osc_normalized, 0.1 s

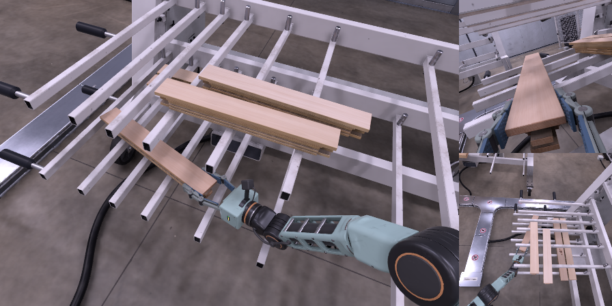R 480 687 42, 30 94 -17, 95 -30 0, 67. Camera 27 466 744, 63 19 -75, 36 -93 7

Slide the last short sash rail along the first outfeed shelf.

[-0.040, -0.047, 0.012, 0.001, 0.000, -0.010, 0.17]
